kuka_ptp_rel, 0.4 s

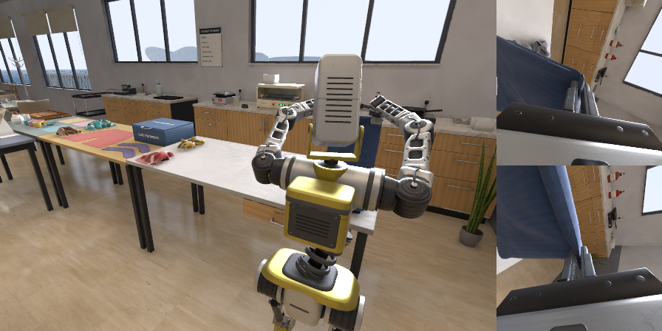R joints 115 6 -105 43 -106 52 -42, 744 -89 1189, 88 -2 -47, 47 -1 88, 8. L joints 117 10 -109 45 -100 48 133, 749 117 1189, 88 -2 -47, 47 -1 88, 8. Torso joints 350. Base. Camera -717 -122 1448, 82 44 -37, 48 -88 1

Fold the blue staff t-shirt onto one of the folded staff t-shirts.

R: PTP_REL {A1 -4.76, A2 -2.03, A3 -1.01, A4 -4.45, A5 -1.54, A6 -4.17, A7 0.04}
R: GRIP(6.6)
L: PTP_REL {A1 -4.73, A2 -1.76, A3 -0.82, A4 -3.68, A5 -1.75, A6 -3.93, A7 0.42}
L: GRIP(7.5)
